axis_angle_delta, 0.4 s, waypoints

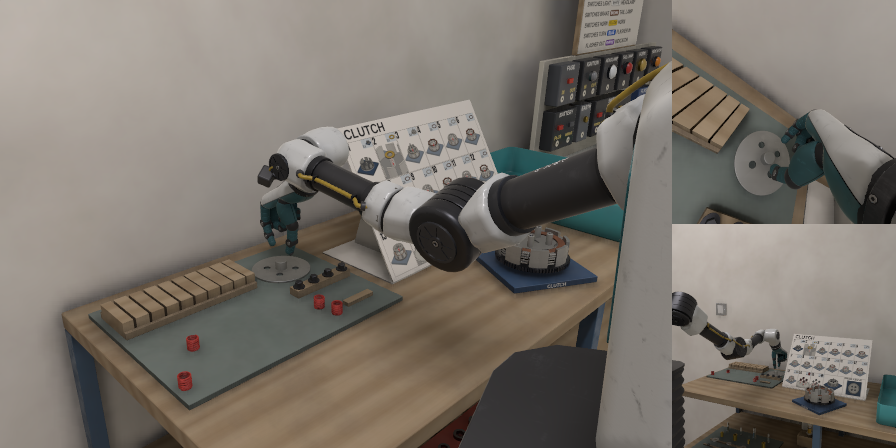R 648 -482 60, 0 1 -100, 94 -35 0, 23, tips 15 20 124, 15 73 125, 6 43 74, -10 40 66, -21 39 60. Base. Camera 84 389 512, 42 -83 -37, -89 -46 -1

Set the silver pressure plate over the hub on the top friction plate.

position: -0.4 0.6 -3.1; rotation: -0.34 -0.13 0.93 1.6; gripper: 2.2; thumb: 0.0 0.0 0.0; index: 0.0 0.0 0.0; middle: 0.0 0.0 -0.1; ring: 0.0 0.0 0.0; little: 0.0 0.0 0.0
base: 0.0 0.0 0.0
